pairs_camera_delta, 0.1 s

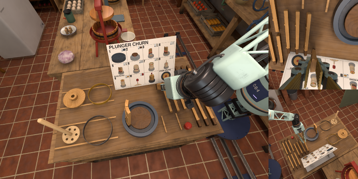R 168 -17 664, -6 -1 100, -98 17 -6, 15. Camera 1593, -2 -51 -86

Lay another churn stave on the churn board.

position x=+4 y=+33 z=+9 rotation rx=-3.1 ry=+1.5 rz=-2.6 grip=-15
